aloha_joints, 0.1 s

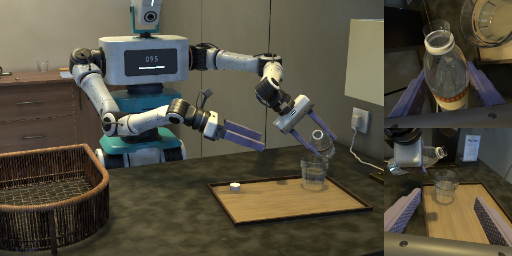R joints 49 -12 -24 62 -125 55 -43, 645 184 151, 39 85 -35, 91 -41 0, 96. L joints 87 36 -93 71 -137 93 22, 650 421 114, 32 65 -69, -12 -69 -71, 63. Torso joints 328. Camera 1841 -484 565, -90 34 -26, 36 93 0
[1.521, 0.632, -1.626, 1.245, -2.383, 1.622, 0.376, 0.49, 0.859, -0.207, -0.412, 1.084, -2.181, 0.963, -0.759, 0.75, 0.328]

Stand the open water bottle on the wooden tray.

[1.526, 0.657, -1.604, 1.274, -2.374, 1.607, 0.397, 0.42, 0.858, -0.206, -0.413, 1.086, -2.183, 0.963, -0.757, 0.75, 0.328]
